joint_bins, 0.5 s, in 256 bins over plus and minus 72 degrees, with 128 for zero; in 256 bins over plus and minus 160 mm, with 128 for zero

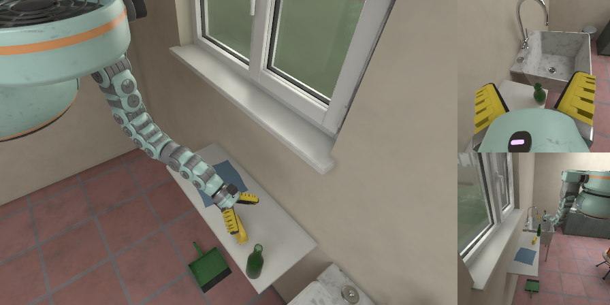R joints 68 4 1 18 0 -8 1, 417 -452 1241, 31 -82 -48, -93 -36 1, 87. Torso joints 1070. Camera 113 -753 1961, 42 56 -71, 81 -59 2

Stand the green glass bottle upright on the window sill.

128 128 128 128 128 128 128 254 91
